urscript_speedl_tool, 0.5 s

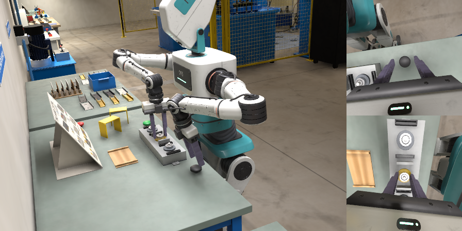R -117 688 1507, 0 100 0, 96 0 27, 40. L 39 695 1264, 24 97 10, 38 0 -93, 70. Base. Camera 1606, -3 37 93, 100 8 0

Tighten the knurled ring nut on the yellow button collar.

speedl(in_tool([0.000, 0.000, 0.000, 0.00, 0.00, 0.59]), a=5) # right
rq_move(212) # right
speedl(in_tool([0.000, 0.000, 0.000, 0.00, 0.00, 0.00]), a=5) # left
rq_move(116) # left
set_base([0.000, 0.000, 0.000])
